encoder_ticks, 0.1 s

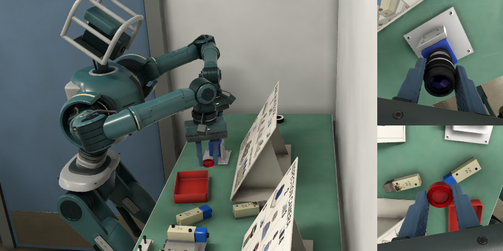R joints 120 58 -105 95 -73 100 -75, 455 -324 1052, 0 0 -100, -93 -36 0, 31. L joints 104 40 -99 119 -80 85 -142, 375 124 945, -1 0 -100, -64 -76 1, 36. Torso joints 341. Base. Camera 784 -1621 1740, -26 88 -40, 97 24 -9
3417,2713,858,3132,1215,3188,1195,31,3234,2502,925,3401,1140,3018,428,36,341,0,0,2048

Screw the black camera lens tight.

3418,2712,859,3131,1216,3188,1195,21,3231,2507,928,3404,1134,3017,381,26,341,0,0,2048
